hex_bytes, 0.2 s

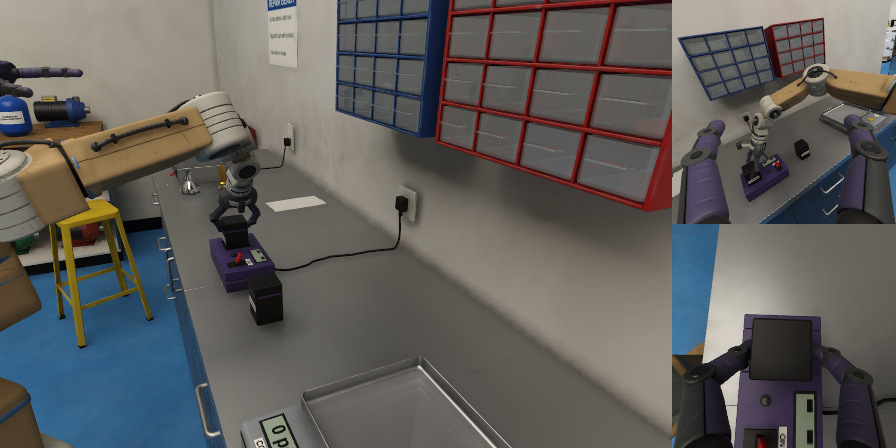R -255 444 1064, -22 85 48, 91 0 41, 51, tips 0 -36 146, 0 31 146. L -527 75 857, 100 7 -7, -8 16 -98, 126, tips 0 75 146, 0 -74 147. Camera 551, 1 38 93, 100 -2 0

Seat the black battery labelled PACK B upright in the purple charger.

7E47FE82D800800800B67800800800800800800800800800800800800000800800800800800800
